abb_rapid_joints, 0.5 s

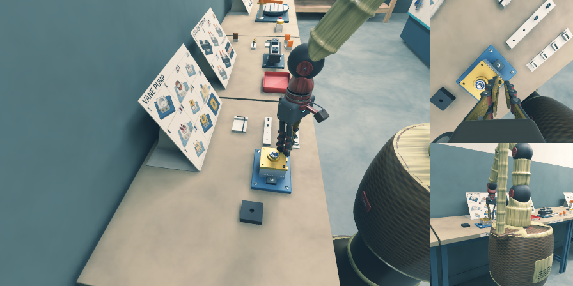R joints 13 1 39 110 0 29 34, 446 -91 84, 0 -1 -100, -73 -69 0, 14. Torso joints 280. Camera 586 486 613, 11 -73 -67, -99 -11 -4
MoveAbsJ [12.8,1.4,38.5,110.2,-0.4,29.4,34.2], vmax, fine, tool0;
g_MoveTo 13.6;
Set_torso [279.9];

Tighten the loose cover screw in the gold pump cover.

MoveAbsJ [12.6,2.3,38.3,109.3,0.0,30.0,33.7], vmax, fine, tool0;
g_MoveTo 12.9;
